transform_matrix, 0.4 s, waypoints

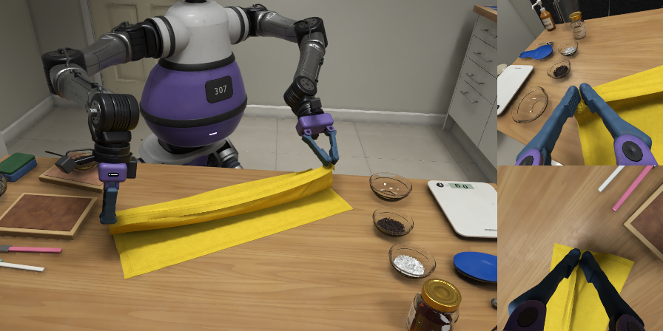R 590 -600 850, 9 -26 -96, -93 31 -17, 2. L 739 -100 863, 82 -31 -48, -35 -94 0, 2. Camera 1231 -802 1356, -64 56 -53, 65 76 2
right matrix: -0.344 -0.935 0.087 0.590 -0.914 0.313 -0.260 -0.600 0.216 -0.169 -0.962 0.850; gripper: 0.002
left matrix: 0.449 -0.354 0.820 0.739 -0.174 -0.935 -0.309 -0.100 0.876 -0.004 -0.482 0.863; gripper: 0.002

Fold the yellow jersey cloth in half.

right matrix: -0.344 -0.935 0.084 0.549 -0.914 0.313 -0.258 -0.590 0.215 -0.166 -0.962 0.894; gripper: 0.006
left matrix: 0.442 -0.360 0.821 0.695 -0.173 -0.933 -0.316 -0.089 0.880 -0.002 -0.475 0.910; gripper: 0.005
